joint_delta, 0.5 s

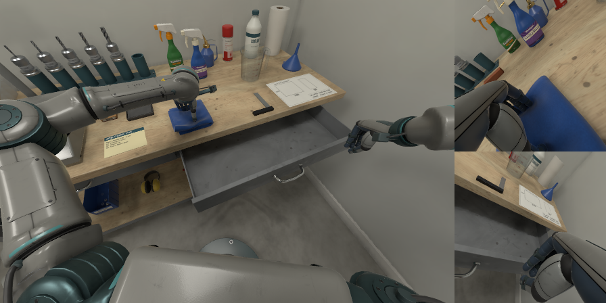R joints 47 107 147 126 71 73 -172, 454 -352 227, 0 -1 -100, 100 2 -1, 5, tips 15 37 122, 21 58 122, 4 58 123, -12 58 119, -28 60 108. L joints 117 45 64 98 -83 -91 112, 621 209 176, 1 0 -100, -86 -51 -1, 65, tips 12 -8 122, 21 -88 123, 4 -88 122, -12 -89 120, -28 -88 104. Torso joints 710. Camera 121 7 610, 58 6 -81, 10 -100 0

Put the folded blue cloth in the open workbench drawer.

R498497503498498503499501t500500500i500500500m500500500r500500500 L498499499498502503496492t503502500i500511500m500508500r500507500l500502501
